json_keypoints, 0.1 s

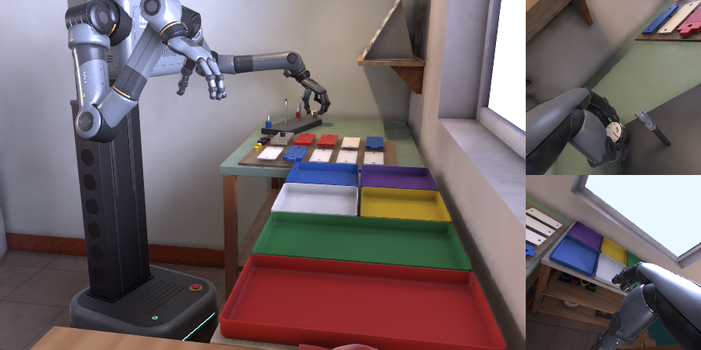R 453 -247 1042, 0 0 -100, 100 0 0, 96, tips 17 -13 122, 29 106 123, 6 107 125, -18 107 121. L 380 665 862, 0 0 -100, -100 -9 0, 37, tips 17 -20 123, 26 -72 124, 6 -74 124, -13 -42 57. Base. Camera 1195 -1297 1198, -46 85 -28, 88 48 0
{"right": {"points": [453.4, -247.0, 1161.5, 395.4, -247.0, 1041.5, 511.4, -247.0, 1041.5], "thumb": [16.8, -12.6, 122.0], "index": [29.1, 106.0, 123.5], "middle": [5.6, 106.9, 124.6], "ring": [-18.0, 106.8, 121.1]}, "left": {"points": [379.7, 665.1, 981.6, 351.9, 662.7, 861.5, 408.3, 668.1, 861.7], "thumb": [17.4, -19.8, 123.4], "index": [25.8, -72.3, 124.4], "middle": [5.6, -73.7, 124.1], "ring": [-13.5, -42.2, 56.8]}, "base": [0.0, 0.0, 0.000]}

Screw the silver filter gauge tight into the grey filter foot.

{"right": {"points": [453.5, -246.8, 1161.5, 395.5, -246.8, 1041.5, 511.5, -246.8, 1041.5]}, "left": {"points": [382.0, 669.7, 981.4, 350.7, 665.8, 861.3, 414.2, 674.3, 861.5], "thumb": [17.4, -16.2, 123.4], "index": [26.7, -76.6, 124.8], "middle": [5.6, -76.7, 124.1], "ring": [-13.5, -40.2, 62.8]}, "base": [0.1, 0.0, 0.000]}
